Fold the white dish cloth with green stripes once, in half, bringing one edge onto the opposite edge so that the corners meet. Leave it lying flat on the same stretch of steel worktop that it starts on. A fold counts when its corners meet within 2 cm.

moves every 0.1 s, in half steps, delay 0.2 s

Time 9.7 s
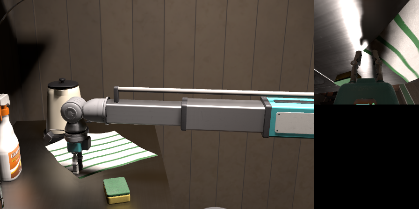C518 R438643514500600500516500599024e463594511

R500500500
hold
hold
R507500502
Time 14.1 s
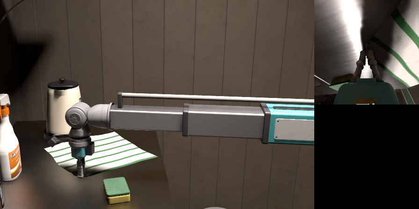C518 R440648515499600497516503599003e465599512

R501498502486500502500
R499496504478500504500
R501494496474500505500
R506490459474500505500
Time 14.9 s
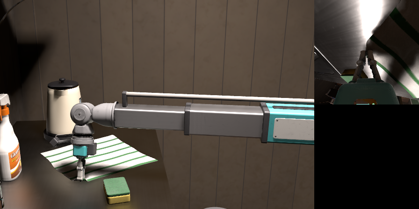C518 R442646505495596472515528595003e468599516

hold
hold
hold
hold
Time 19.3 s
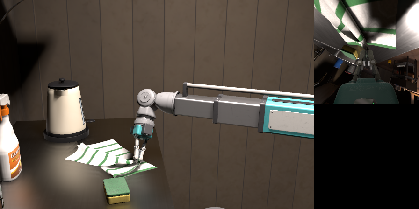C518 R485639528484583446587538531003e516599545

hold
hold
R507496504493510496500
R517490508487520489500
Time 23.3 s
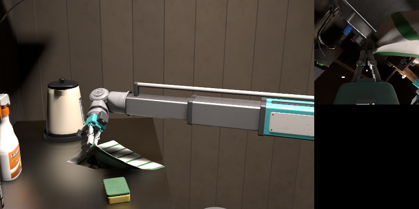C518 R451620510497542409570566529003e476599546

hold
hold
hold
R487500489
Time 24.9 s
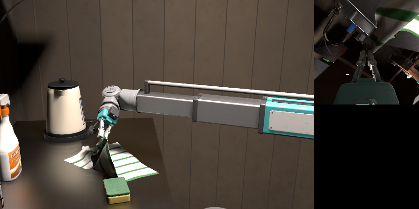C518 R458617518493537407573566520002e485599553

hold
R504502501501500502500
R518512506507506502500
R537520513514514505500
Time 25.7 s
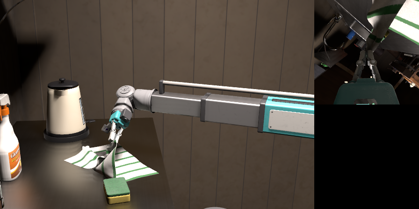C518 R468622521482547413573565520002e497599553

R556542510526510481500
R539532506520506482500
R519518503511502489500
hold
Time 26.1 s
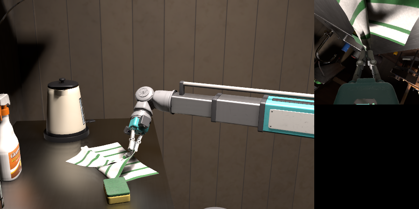C518 R482631524480565426582552523003e514599550

hold
hold
hold
hold
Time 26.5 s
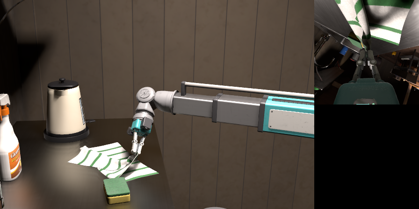C518 R483632524482568428584548525002e515599549

R506502500500508492500
R515504500497518482500
R520506499500524475500
R523510500502528468500
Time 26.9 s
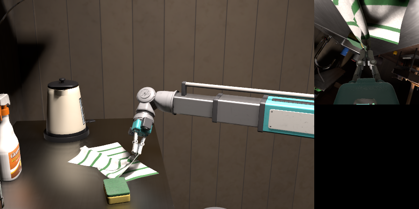C518 R484632524482568429587545521003e515599549

R525514500506530467500
R525520500508530469500
R522524498515530469500
R520526499519530472500
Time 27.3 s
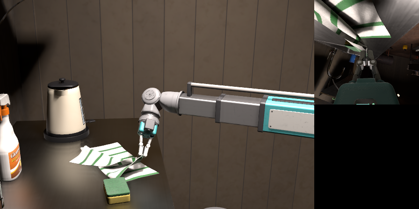C518 R490635524484574434597523502003e520599547

R518528497524528475500
R516530498529524478500
R514532496535516482500
R512528497540510485500
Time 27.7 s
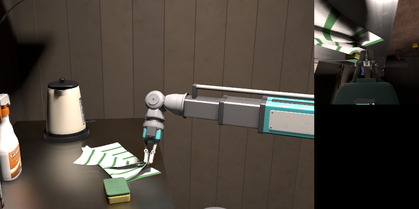C518 R494641524487586450598504482003e523599540

R507520496534504489500
R504512499525500493500
R502506499514500496500
R500502500
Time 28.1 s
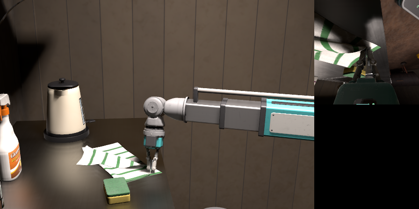C518 R496646523494597475597500476003e523599529

hold
hold
hold
hold
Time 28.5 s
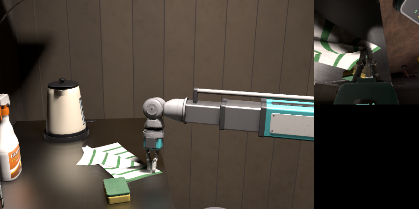C518 R496647523495598479597500476003e522599526

R502500499500500500518
hold
R504500499
R508500498
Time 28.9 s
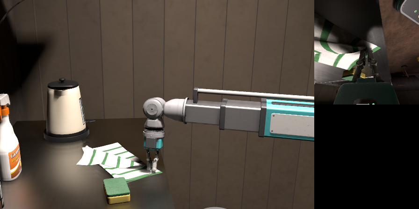C518 R496647523495598479597500476006e523599526

R515500496
R521500494
R525500493
R527500493
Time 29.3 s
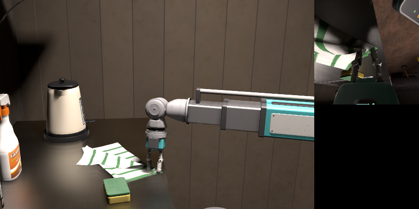C518 R499647522495598479597500476021e524599526

R527500493498500501500
R528498495496500501500
R526496495492500502500
R522494496488500507503
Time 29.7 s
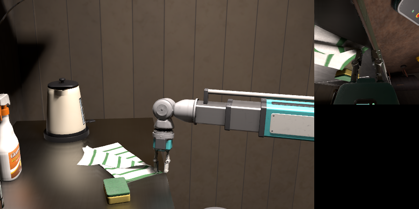C518 R504647521495597478597500476021e530599524

R514488498487502528500
R508480500493506552500
R502476499509508558500
R488478503527506553500
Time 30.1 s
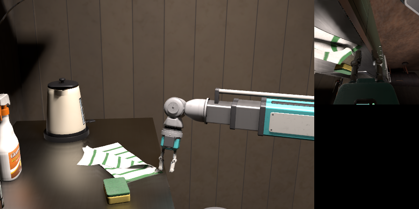C518 R508645520480593470596513475024e539599527

R461484508544500540500
R437486513555496527500
R417488516562490516500
R408484518565486510500
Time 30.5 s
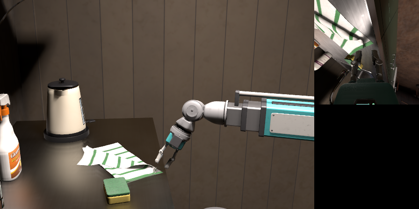C518 R503641521449585492585549482024e553599520

R397484524563484502500
R389484526560484492500
R387492526550480485500
R385500527539478475500
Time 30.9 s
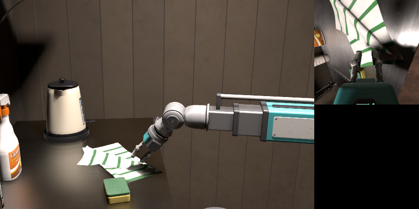C518 R482638526444579525583554516024e537599510

R386512530529476468500
R388520530517476462500
R390526529507474457500
R396530528498474453500
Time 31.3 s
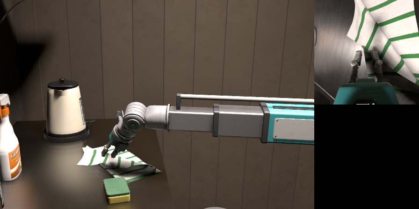C518 R457639533455581537586528542024e508599510

R415524523494478460500
R441516518492484471500
R471508508496492485500
R490502503498498494500
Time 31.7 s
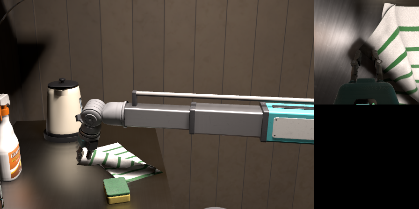C518 R437644538476593529582503557024e476599518

hold
hold
R501506498490498494500
R501510496482498488500
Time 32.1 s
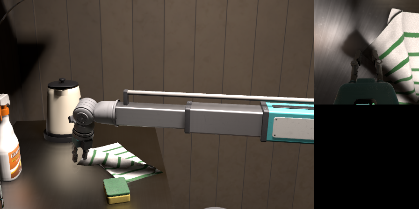C518 R435645539480594527581500559024e469599521

R499510498479498485500
R500510500479500483500
R499508502479500483500
R499504502479500485500
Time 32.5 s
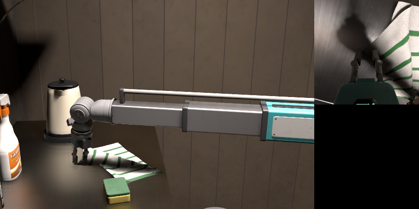C518 R435647538488598515580500560024e466599524

R499502502482500488500
R499502502487500491500
hold
R500500500
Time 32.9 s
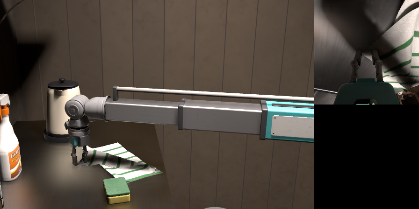C518 R434648539499600501580500560024e460599531

hold
hold
R500500500500500500490
R500500500498500501500
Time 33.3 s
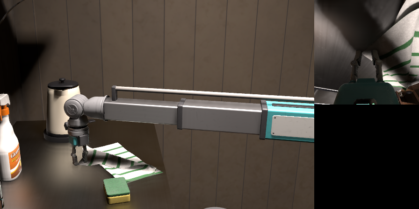C518 R434648539500600500580500560024e459599533

hold
R498500501499500502491
R498500501499500502493
R498500501498500501494
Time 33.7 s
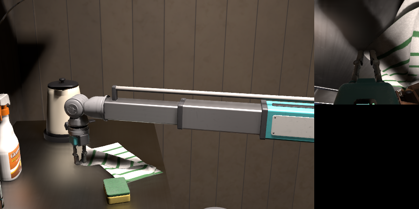C518 R435648539500600499580501560013e459599533

hold
R500500500
R500500500499500502500
hold
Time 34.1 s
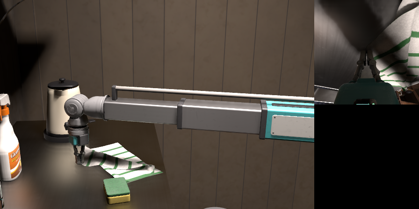C518 R434648539500600498580501560001e459599534

hold
R500500500499500502500
R501500502493500504500
R501498502488500507500
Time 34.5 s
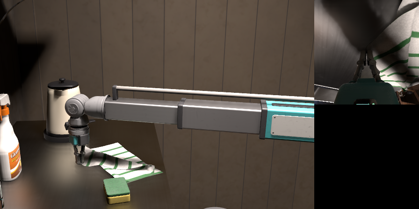C518 R434648539498600497580503560001e459599534

R502494506477500514500
R504486507464500522500
R509476512457500526500
R512470515457500526500
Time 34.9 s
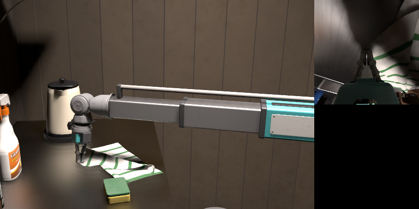C518 R435647540490598484579518559001e462599539

R518464522457500526500
R525456531457500526500
R533456539463500522500
R522474529478500512500
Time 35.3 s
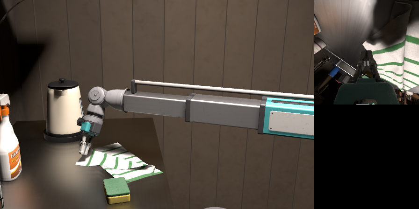C518 R438640544472584454572550548000e473599555

hold
R499500498
hold
hold
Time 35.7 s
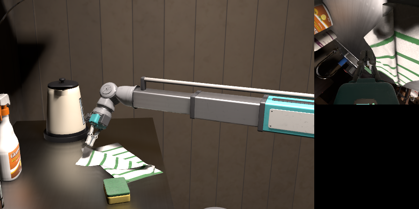C518 R442636548466575443568562540000e481599565

hold
R499504498510504506507
R499510496520508511512
R499512490529512515500
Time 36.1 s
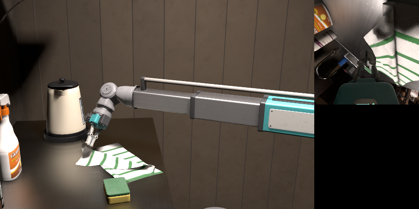C518 R442636548465575444568562540000e481599565

R497512488536514517513
R496512486540516516500
R494510487540516512509
R490512484542514503500
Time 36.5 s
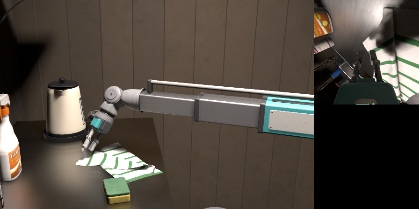C518 R441638546452581466564559549018e487599555

R487514483542512495500
R487518483539510483500
R487520483534508472500
R483520482531508467500
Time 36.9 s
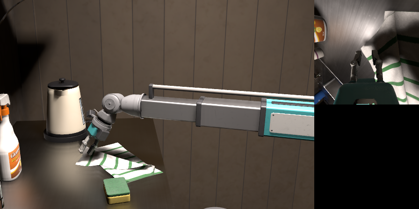C518 R439641543450587497569542558024e488599539

R483514484528508466500
R488512487518506466500
R489512490503504466500
R493514498485502467500
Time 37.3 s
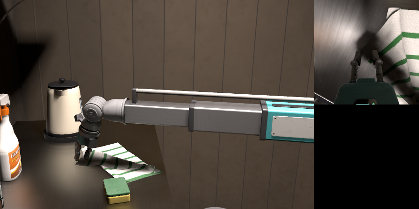C518 R436645539473594519579511560024e475599525

R496512501472500472500
R499506504472500479500
R499502502479500485500
R498502501487500491500
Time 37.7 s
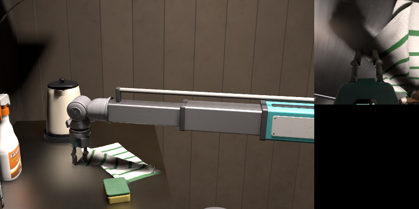C518 R434648539494600508581500559024e462599528

R500500500495500497500
hold
hold
hold
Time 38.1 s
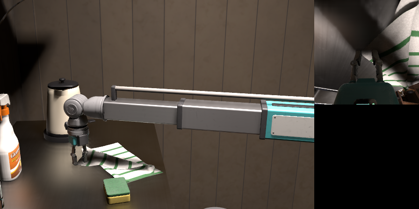C518 R434648539500600500581500559024e458599533

hold
R500502500
R500504500
R500500500
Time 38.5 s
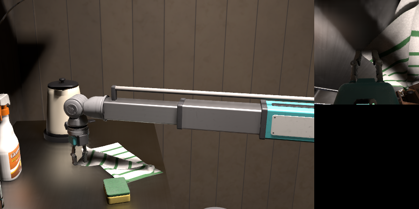C518 R434648539500600500581500559024e459599533

hold
hold
hold
hold
